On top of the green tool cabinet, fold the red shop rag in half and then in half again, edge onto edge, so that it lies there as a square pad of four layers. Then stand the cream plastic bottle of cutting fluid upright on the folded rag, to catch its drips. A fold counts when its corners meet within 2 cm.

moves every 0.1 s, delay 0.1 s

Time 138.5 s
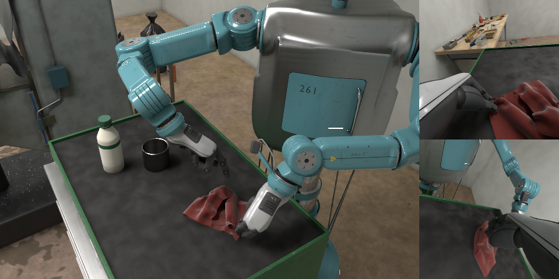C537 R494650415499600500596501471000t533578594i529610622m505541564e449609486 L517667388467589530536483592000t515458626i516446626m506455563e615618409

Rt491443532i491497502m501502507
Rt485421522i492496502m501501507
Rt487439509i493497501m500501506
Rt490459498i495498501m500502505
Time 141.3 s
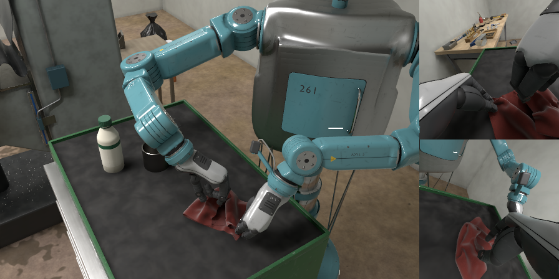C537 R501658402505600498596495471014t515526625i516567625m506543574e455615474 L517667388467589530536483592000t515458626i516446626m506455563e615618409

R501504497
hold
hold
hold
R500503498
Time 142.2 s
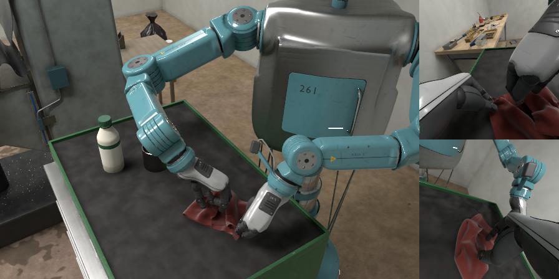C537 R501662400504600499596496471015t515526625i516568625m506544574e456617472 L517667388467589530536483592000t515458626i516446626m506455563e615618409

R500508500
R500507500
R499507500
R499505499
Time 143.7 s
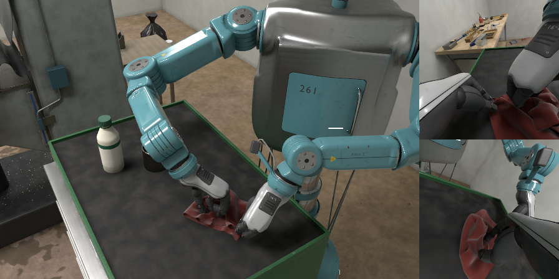C537 R501667400498600500596502471010t515529624i516565625m506544574e457618472 L517667388467589530536483592000t515458626i516446626m506455563e615618409

R497501500501500503500i500496500
R497501501t500503500i500496500
R497501501i500496500
R496501501t500503500i500495500
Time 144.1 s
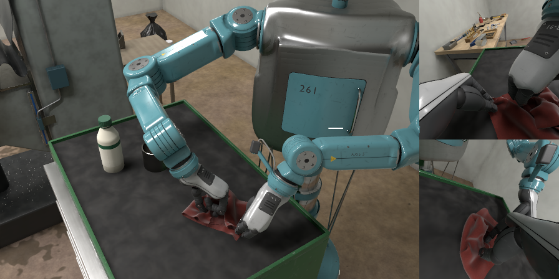C537 R499667401494600502596506471006t515532624i516562625m506544574e457617471 L517667388467589530536483592000t515458626i516446626m506455563e615618409

R496501500500500501500t500503500i501495500
Ri501494500
Rt500503501i501494500
Rt500504500i501493499
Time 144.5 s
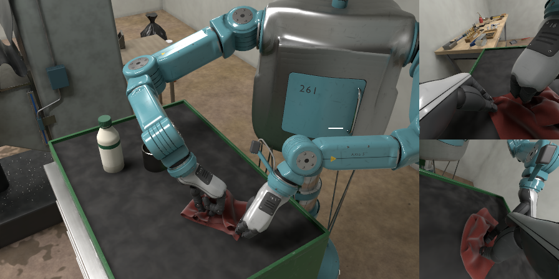C537 R498666401493600502595507471001t515535624i516558626m506544574e456617472 L517667388467589530536483592000t515458626i516446626m506455563e615618409

Rt500504500i501492499
R500500500t500506499i501492498
R500497500t500506500
R500494500t500503499i501494498
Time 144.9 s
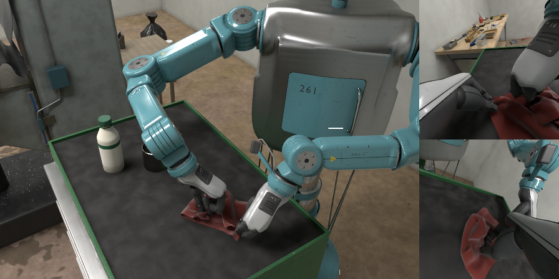C537 R498666401493600502595507471000t515536625i517553626m506544574e456617472 L517667388467589530536483592000t515458626i516446626m506455563e615618409

R500493499t501507498i501494498m500500499
R500493499t501512496i502488496m500500497
R500494499t501516495i502486495
R500496500m500500497
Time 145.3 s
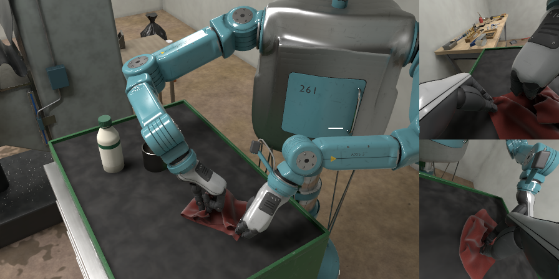C537 R498664401493600502595507471000t515536625i517552626m506544573e456616471 L517667388467589530536483592000t515458626i516446626m506455563e615618409

Rm500500497
Ri502487495m500500497
Rm500500497
Rm500500497
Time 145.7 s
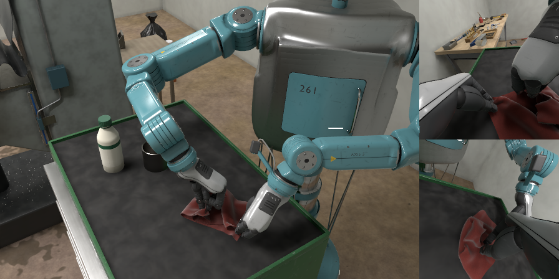C537 R498663401493600502595507471000t515536625i517551625m506544570e456615471 L517667388467589530536483592000t515458626i516446626m506455563e615618409

Rm500500497
Rm500500497
Rm500500497
hold
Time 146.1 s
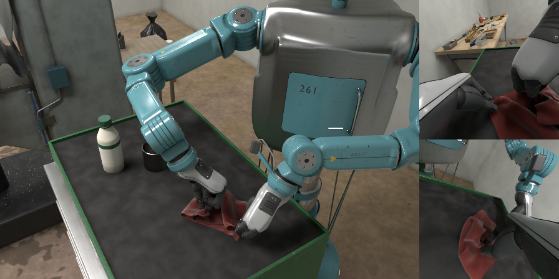C537 R498663401493600502595507471000t515537625i517551626m506544566e456615471 L517667388467589530536483592000t515458626i516446626m506455563e615618409

Rm500501498
hold
R499498500
R496494501500502498500
R493489502500503497500
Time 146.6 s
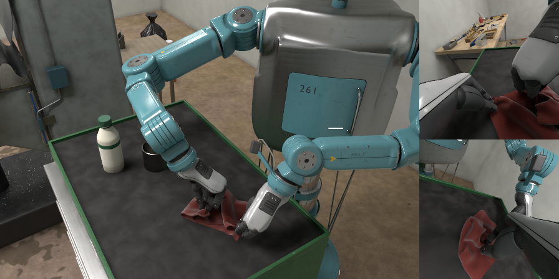C537 R498663401493600502595507471000t514537625i517551626m506545563e456615471 L517667388467589530536483592000t515458626i516446626m506455563e615618409

R490485503499504497500
R489481504499505497500
R489480504499506497500
R489480504500506497500
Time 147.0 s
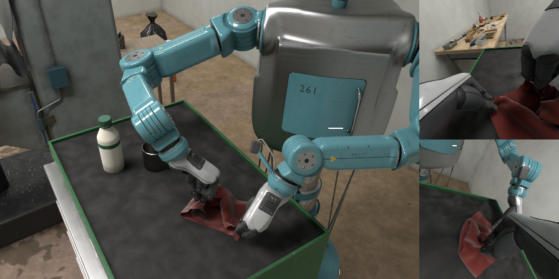C537 R495656403497600501594503465000t514537625i517551626m506545563e454613475 L517667388467589530536483592000t515458626i516446626m506455563e615618409

R489480504500506498500e493487511
R490480504500507499500e494488510
R491479504500507500500
R491480504500505500500
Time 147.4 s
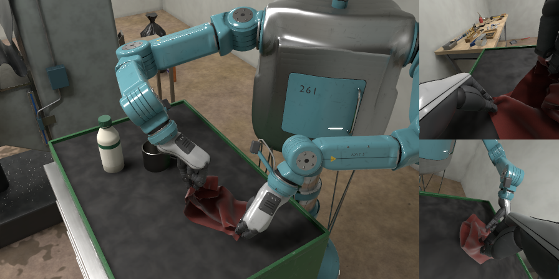C537 R490647404500600500590500457000t514537625i517551626m506545563e451609480 L517667388467589530536483592000t515458626i516446626m506455563e615618408

R492482503500503500500
R494486503
R496489503
R497492502
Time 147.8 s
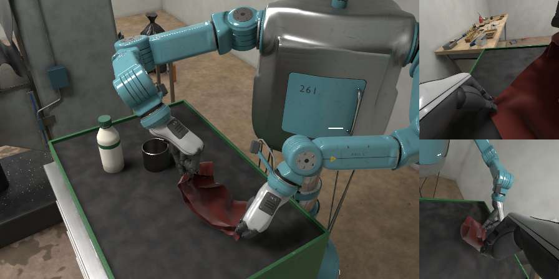C537 R487640406500600500588500452000t514537625i517551626m506545563e450606482 L517667388467589530536483592000t515458626i516446626m506455563e615618409

hold
hold
hold
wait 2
R496505501
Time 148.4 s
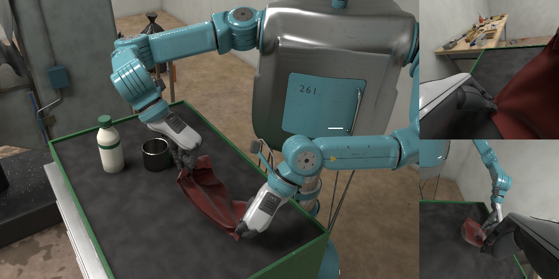C537 R486638407500600500588500452000t514537625i517551626m506545563e449605483 L517667388467589530536483592000t515458626i516446626m506455563e615618409

R492510503
R488516506
R487520507
R488523506
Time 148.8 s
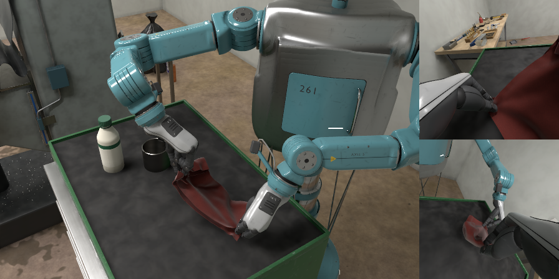C537 R483641408500600500588500452000t514537625i517551626m506545563e449606485 L517667388467589530536483592000t515458626i516446626m506455563e615618409

R490524504
R493522503
R495519502
R496515502
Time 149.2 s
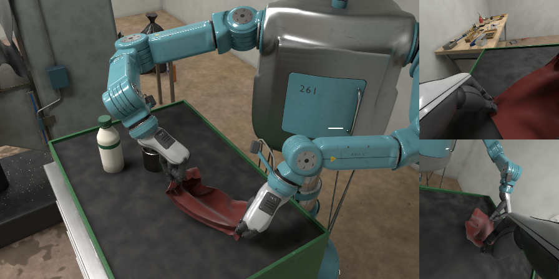C537 R479651410500600500588500452000t514537625i517551626m506545563e448608489 L517667388467589530536483592000t515458626i516446626m506455563e615618409

R497511501
R498507501
hold
hold
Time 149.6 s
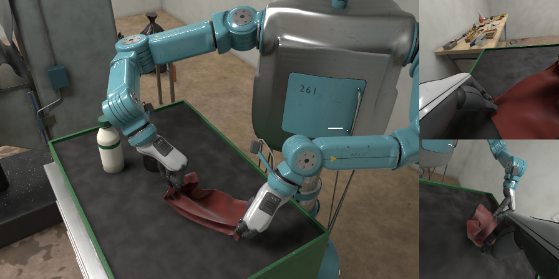C537 R478656411500600500588500452000t514537625i517551626m506545563e448609490 L517667388467589530536483592000t515458626i516446626m506455563e615618409

hold
L500501500
hold
L498500499
L496500499e496494499
L496500500e495492499
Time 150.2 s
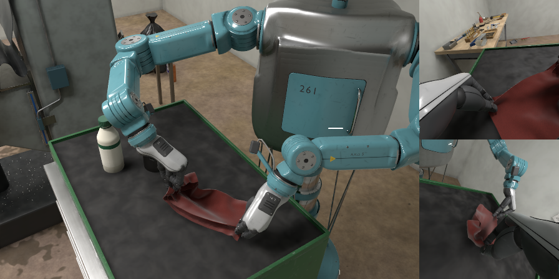C537 R478656411500600500588500452000t514537625i517551626m506545563e448609490 L517667388467589530535482592000t515458626i516445626m506455563e614618409

L496501501e496493499
hold
hold
hold
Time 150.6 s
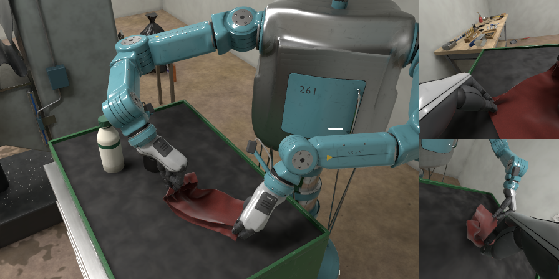C537 R478656411500600500588500452000t514537625i517551626m506545563e448610490 L515667389467590530536482592000t515458626i516445626m506455563e613616408

hold
L500500499t501486496i502512496
L499500497t501498498i501502498m500500502
L499499496t500510499i499489500m500500506
L498499497t501514499i499485500m500501506
L498498497t500518498i499487499
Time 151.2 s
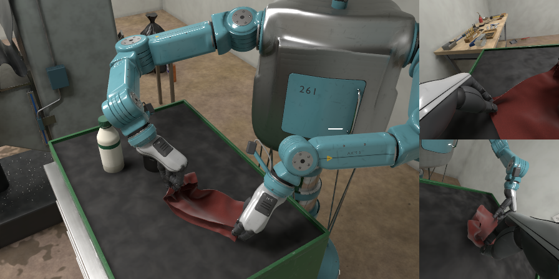C537 R478656411500600500588500452000t514537625i517551626m506545563e448610490 L515667388467590530536482592000t515459625i516444626m506455565e612615408

L499498497t500511499m500500503
L499499497i499496499
L498498497t500501500i499500500m500500502
L498497497i500501500m500500502
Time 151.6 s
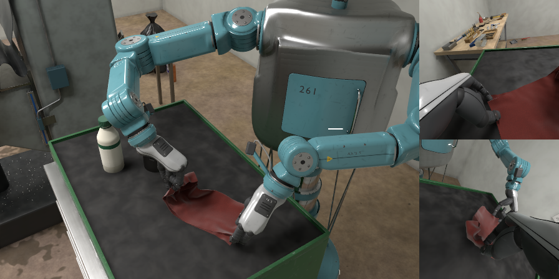C537 R478656411500600500588500452000t514537625i517551626m506545563e448610490 L515666386467590530536482592016t515474624i515431625m506455571e612615408

L499495498i500502500
L501492498m500500502
L503489498
L505486498
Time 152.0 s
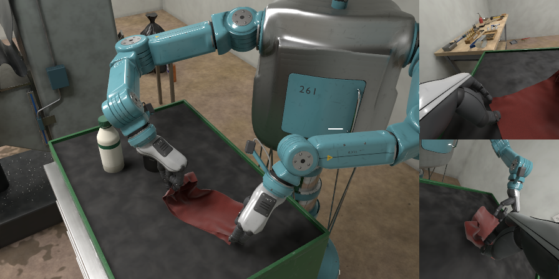C537 R478656411500600500588500452000t514537625i517551626m506545563e448610490 L514664385467590530536482592016t515474624i515432625m506456572e611614408

L507485498m500501501
L507487498
L505492498
L502496499
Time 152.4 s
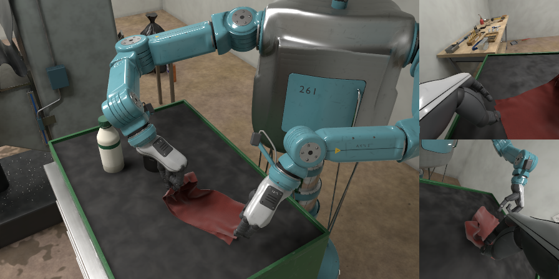C537 R478656411500600500588500452000t514537625i517551626m506545563e448610490 L517658384467590530535483592015t515474624i515432625m506456574e614611407

hold
hold
hold
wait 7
L501501506500501499500t500505500i500495500
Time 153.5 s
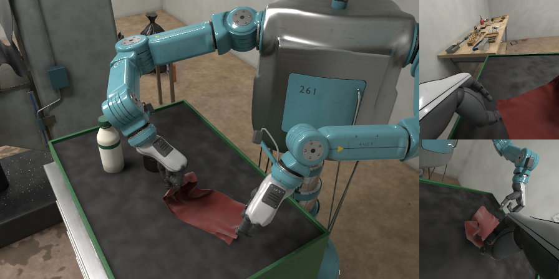C537 R478656411500600500588500452000t514537625i517551626m506545563e448610490 L517657384467590530536482592015t515474624i515432625m506457574e614611406

L502501512500503498500
L503502517500504497500i500495500
L503502521500504497500e501497499
L502503523501504496500t500501500e500496500
